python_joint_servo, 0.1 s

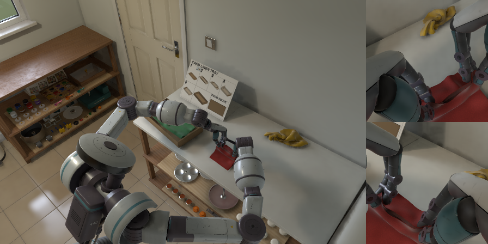R joints 114 50 -76 97 78 -63 38, 828 -172 884, -16 23 -96, 97 24 -10, 0, tips 21 47 154, 31 64 155, 6 62 156. L joints 122 30 -87 95 68 -64 66, 822 -60 883, -15 -24 -96, -98 17 11, 0, tips 22 -50 152, 30 -68 154, 6 -67 153. Torso joints 306. Base. Camera -128 -816 2293, 47 53 -71, 71 -70 -6
right.servo_j([1.990, 0.880, -1.323, 1.693, 1.358, -1.097, 0.668])
right.gripper.move(0.000)
right.move_thumb(0.021, 0.047, 0.154)
right.move_index(0.031, 0.064, 0.155)
right.move_middle(0.006, 0.062, 0.156)
left.servo_j([2.131, 0.523, -1.521, 1.663, 1.183, -1.114, 1.144])
left.gripper.move(0.000)
left.move_thumb(0.022, -0.050, 0.152)
left.move_index(0.030, -0.068, 0.154)
left.move_middle(0.006, -0.067, 0.153)
torso.move(0.306)
base.move(0.000, 0.000, 0.000)

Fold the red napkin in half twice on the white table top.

right.servo_j([1.989, 0.876, -1.325, 1.687, 1.358, -1.100, 0.665])
right.move_thumb(0.023, 0.068, 0.147)
right.move_index(0.029, 0.050, 0.149)
right.move_middle(0.007, 0.055, 0.152)
left.servo_j([2.130, 0.521, -1.522, 1.655, 1.185, -1.115, 1.137])
left.move_thumb(0.023, -0.063, 0.147)
left.move_index(0.029, -0.058, 0.151)
left.move_middle(0.006, -0.065, 0.152)
